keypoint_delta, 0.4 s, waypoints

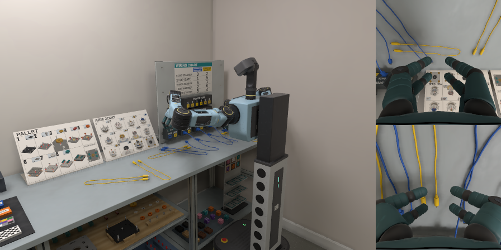R 323 572 2019, 1 100 -2, -70 0 -72, 35, tips 18 -25 110, 19 27 112, -19 27 112, -19 -27 112. L -125 420 1548, -19 96 20, -73 0 -68, 24, tips 19 20 131, 19 -20 131, -19 -20 131, -19 20 131. Base. Camera 626, -1 25 97, 100 2 0

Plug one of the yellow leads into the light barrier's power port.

R508523502497500492511501507t500504500i500495497m500494497r500507496 L499500500t500500500i500500500m500499500r500500500 B500500500
